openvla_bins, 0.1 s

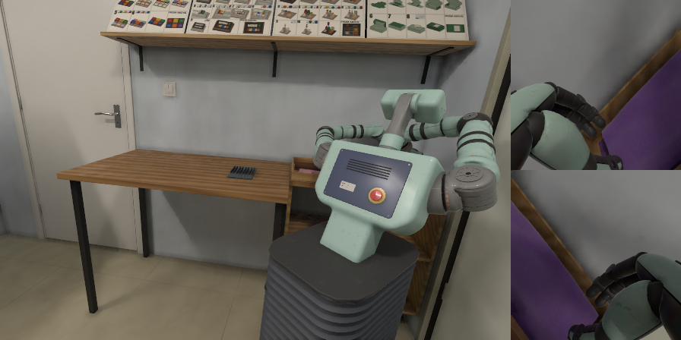R 742 -8 1168, 21 94 28, 97 -22 1, 32, tips 13 17 105, 18 62 105, 3 62 105. L 772 -57 1352, 22 95 23, -97 17 20, 32, tips 12 -17 104, 18 -62 105, 3 -62 105. Base. Camera 1158, 6 -96 -27

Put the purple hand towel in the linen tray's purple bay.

127 123 127 128 127 131 104 128 128 128 128 128 128 128 128 128 127 123 127 128 128 128 105 128 128 128 128 128 128 128 128 128 128 128 128
